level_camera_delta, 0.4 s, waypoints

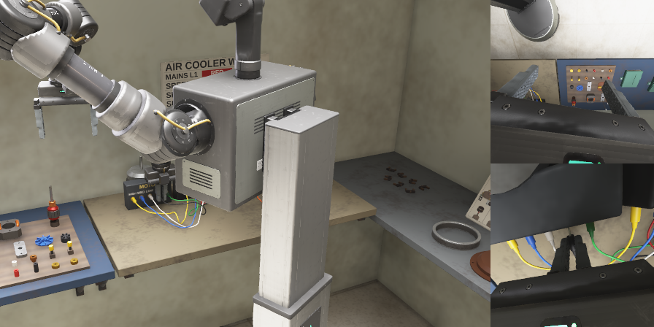R -287 917 1832, -4 100 8, 90 0 45, 11. L -416 463 1267, 0 100 0, -97 0 -22, 110. Base. Camera 969, 1 39 92, 100 -2 0

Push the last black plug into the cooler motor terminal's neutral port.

R492499517498500500496 L500500500
